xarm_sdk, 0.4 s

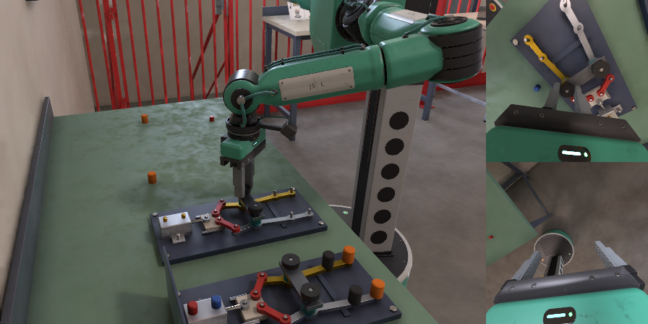R 456 -321 1144, -1 0 -100, -9 -100 0, 110. L 425 614 925, 0 0 -100, 51 86 0, 29. Base. Camera 471 1393 1397, -5 -88 -47, -100 6 0
right.set_servo_cartesian([455.7, -321.0, 1143.8, -180.0, 0.3, -5.2])
right.set_gripper_position(850)
left.set_servo_cartesian([424.7, 614.4, 924.6, -179.9, 0.1, 149.0])
left.set_gripper_position(221)
base.move(0.0, 0.0, 0.0)

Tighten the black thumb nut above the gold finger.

right.set_servo_cartesian([455.8, -321.0, 1143.6, -179.9, 0.3, -5.2])
left.set_servo_cartesian([425.2, 615.3, 925.7, -179.8, 0.1, 95.0])
left.set_gripper_position(2)
